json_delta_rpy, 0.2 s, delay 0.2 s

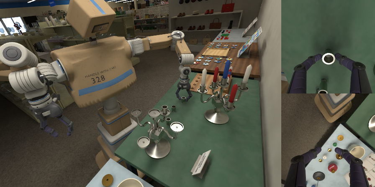R 288 -325 262, 0 0 -100, 62 78 0, 36, tips 0 -27 146, 0 26 146. L 302 447 25, 0 0 -100, 96 28 0, 35, tips 0 26 145, 0 -25 146. Base. Camera 799 -281 637, -70 49 -53, 63 77 -12

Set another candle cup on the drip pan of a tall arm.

{"left": {"grip": 0.08, "thumb": {"thumb_x": 0.0, "thumb_y": 6.2, "thumb_z": 2.5}, "index": {"index_x": 0.0, "index_y": -10.7, "index_z": 4.9}}}
